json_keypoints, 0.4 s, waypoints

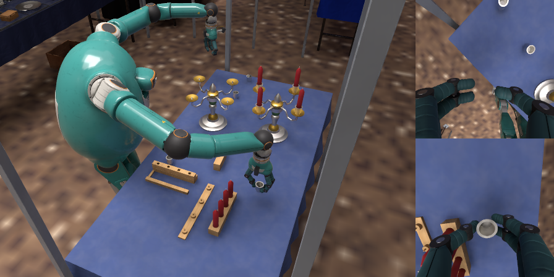R 496 -487 853, 2 0 -100, 73 -68 1, 19, tips 0 -17 145, 12 20 146, -12 19 146. L 545 389 967, 0 0 -100, 12 -99 1, 30, tips 0 24 129, 12 -23 130, -12 -23 130. Base. Camera 98 -1309 1883, 18 73 -66, 97 -25 -2
{"right": {"points": [494.3, -486.5, 973.1, 481.9, -473.7, 852.9, 510.6, -500.3, 853.4], "thumb": [0.0, -17.1, 144.6], "index": [11.5, 19.7, 146.1], "middle": [-11.5, 18.6, 146.2]}, "left": {"points": [544.8, 389.2, 1086.7, 548.4, 363.7, 966.9, 542.1, 413.6, 966.6], "thumb": [0.0, 24.4, 129.5], "index": [11.5, -22.9, 130.4], "middle": [-11.5, -23.3, 130.5]}, "base": [0.0, 0.0, 0.000]}

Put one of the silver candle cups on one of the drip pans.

{"right": {"points": [470.3, -359.4, 1051.4, 463.5, -355.3, 931.0, 487.3, -362.3, 932.0], "thumb": [0.0, 5.2, 134.1], "index": [11.5, 1.4, 139.1], "middle": [-11.5, -0.6, 138.4]}, "left": {"points": [544.9, 389.5, 1086.2, 548.4, 364.0, 966.3, 542.1, 413.8, 966.1], "thumb": [0.0, 24.2, 129.4], "index": [11.5, -22.6, 130.3], "middle": [-11.5, -23.0, 130.4]}, "base": [0.2, 0.2, 0.000]}
